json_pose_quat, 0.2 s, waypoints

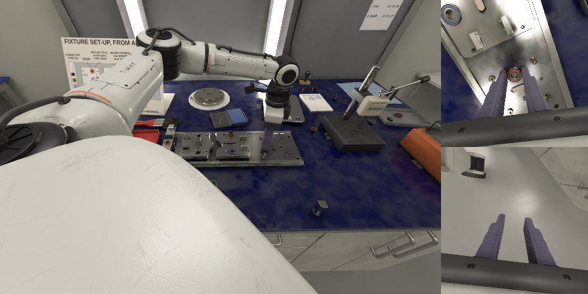R 349 -236 179, 0 0 -100, 100 2 0, 35. L 534 325 31, 0 0 -100, 80 60 0, 27. Base. Head 52 46. Camera 120 63 486, 43 55 -72, 78 -62 0
{"right": {"position": [0.349, -0.236, 0.179], "rotation": [0.000, -0.699, -0.715, -0.001], "gripper": 0.035}, "left": {"position": [0.534, 0.325, 0.031], "rotation": [0.000, -0.445, -0.895, 0.002], "gripper": 0.027}, "base": [0.000, 0.000, 0.000], "head": [0.902, 0.799]}

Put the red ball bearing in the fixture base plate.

{"left": {"position": [0.533, 0.325, 0.031], "gripper": 0.023}, "head": [0.900, 0.799]}
